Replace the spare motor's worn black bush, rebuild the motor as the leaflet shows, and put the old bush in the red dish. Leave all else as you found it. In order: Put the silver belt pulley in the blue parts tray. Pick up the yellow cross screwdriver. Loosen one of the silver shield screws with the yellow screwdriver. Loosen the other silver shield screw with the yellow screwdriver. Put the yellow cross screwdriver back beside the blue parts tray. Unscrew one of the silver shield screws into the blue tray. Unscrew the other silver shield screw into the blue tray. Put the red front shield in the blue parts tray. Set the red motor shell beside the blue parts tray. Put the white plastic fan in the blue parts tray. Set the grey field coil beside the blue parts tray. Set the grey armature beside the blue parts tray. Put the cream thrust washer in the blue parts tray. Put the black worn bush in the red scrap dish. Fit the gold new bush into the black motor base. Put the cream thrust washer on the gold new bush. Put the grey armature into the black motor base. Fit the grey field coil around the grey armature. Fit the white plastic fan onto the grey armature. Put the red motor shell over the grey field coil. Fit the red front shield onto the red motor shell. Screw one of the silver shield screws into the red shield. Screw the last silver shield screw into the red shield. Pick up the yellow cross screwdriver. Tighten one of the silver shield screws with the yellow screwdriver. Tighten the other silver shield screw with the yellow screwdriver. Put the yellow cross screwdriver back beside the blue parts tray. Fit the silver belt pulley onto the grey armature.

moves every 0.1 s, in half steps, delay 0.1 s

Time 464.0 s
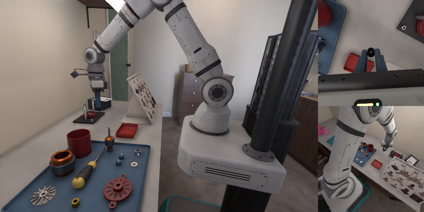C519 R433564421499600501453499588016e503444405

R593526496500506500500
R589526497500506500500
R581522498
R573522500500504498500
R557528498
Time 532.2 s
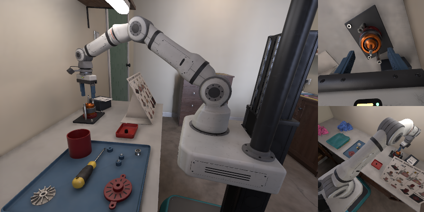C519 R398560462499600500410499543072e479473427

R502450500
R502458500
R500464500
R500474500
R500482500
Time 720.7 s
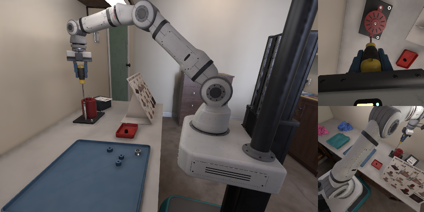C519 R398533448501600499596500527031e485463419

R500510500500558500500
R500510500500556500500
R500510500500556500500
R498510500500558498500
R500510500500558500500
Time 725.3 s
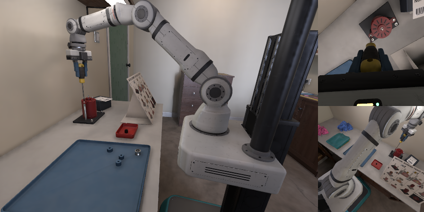C519 R398532449501600500539500592031e484463419

R500498500500410500500
R500498500500410500500
R498500500500408500500
R502500500500414502500
R504498499500444502500
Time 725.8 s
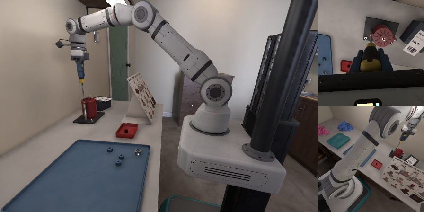C519 R398532450501600501461500592031e484463419

hold
hold
R500500500500500500500
hold
hold
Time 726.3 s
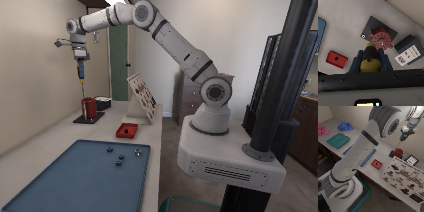C519 R398532450500600501446499584031e485462419

R500500500
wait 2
R500500500
R500502500
R500504500
R500506500
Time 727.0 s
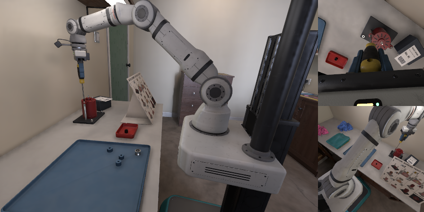C519 R398532450500600501446499584031e485462419

R502506500
R502504500
R502506500
hold
hold
hold
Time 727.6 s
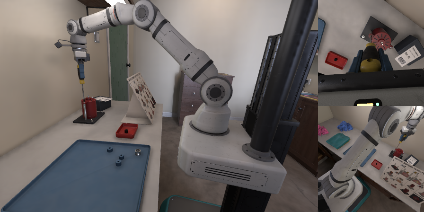C519 R398533450499600501446499584031e485462419

R500504500
hold
R500506500
R502506500
hold
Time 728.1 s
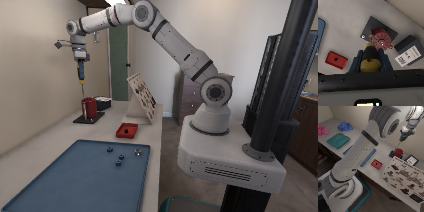C519 R398533450499600501446499584031e485462419

R500508500
R500508500500512498500
R500508500500532498500
R500510500500550498500
R500510500500556498500
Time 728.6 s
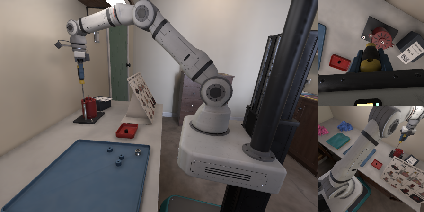C519 R398533450499600501463499593031e485462419

R500508500500558498500
R500510500500558498500
R500510500500558498500
R502508500500558500500
R500510500500558498500
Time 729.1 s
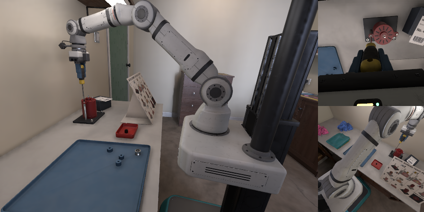C519 R398533449500600501512499599031e485463419

R500510500500558498500
R500508498500558498500
R502510498500558500500
R502510502498558500500
R498508502498558498500
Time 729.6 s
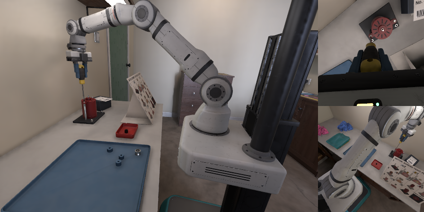C519 R399533448500600501559500581031e485462419

R500510502498558498500
R500510500500558498500
R502510500500558500500
R498508500500558498500
R500510500500558498500
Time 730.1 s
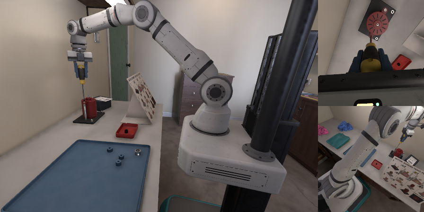C519 R398533448500600499590500543031e485463419

R498510500500558498500
R502510500500558500500
R502508500500558500500
R502510500500558500500
R498510500500558498500
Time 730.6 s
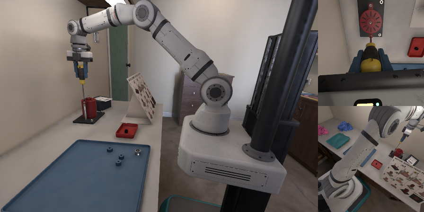C519 R398533448499600499600500494031e485462419

R500510502498558498500
R498510500500558498500
R502510500500558500500
R498510500500558498500
R498510500500558498500
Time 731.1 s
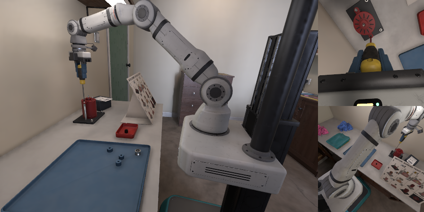C519 R397533448499600499585500447031e485462419

R498510500500558498500
R502510500500558500500
R500508500500558500500
R502504502498544500500
R498500500500518498500
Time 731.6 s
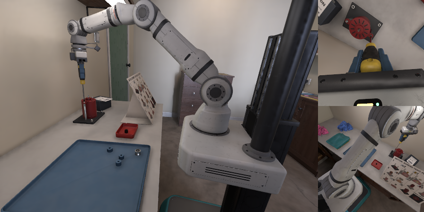C519 R397533448499600499551499414031e485462419

R502498500500500500500
R502498500500492500500
R502498500500492500500
R500496500
R500494500
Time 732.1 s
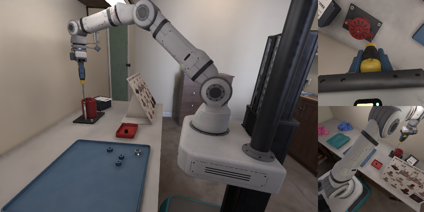C519 R397533448499600499554499416031e485462419

R500492500
hold
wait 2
R502498500
hold
hold
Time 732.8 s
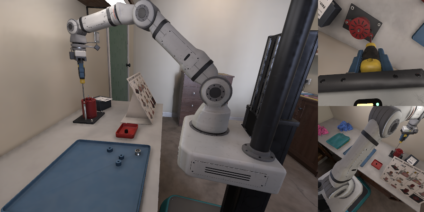C519 R397532448499600499554499416031e485462419

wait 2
R500498500
R500498500500494500500
R500498500500464500500
R500498500500432500500
R500498500500414500500
R502500500500410500500
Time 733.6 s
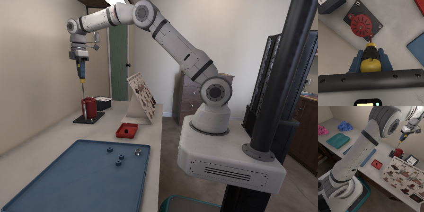C519 R397532448500600499582499443031e485462419

R502500500500408500500
R500498500500408500500
R500498500500410500500
R500500500500410500500
R502498500500408500500
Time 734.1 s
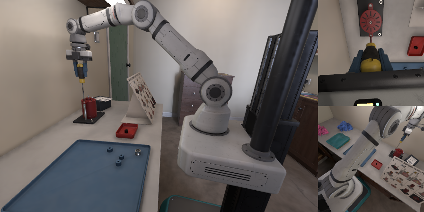C519 R398532448501600499598499519031e485463419

R500498500500408500500
R500498500500410500500
R500500502500410500500
R500498502500408500500
R500498500500408500500
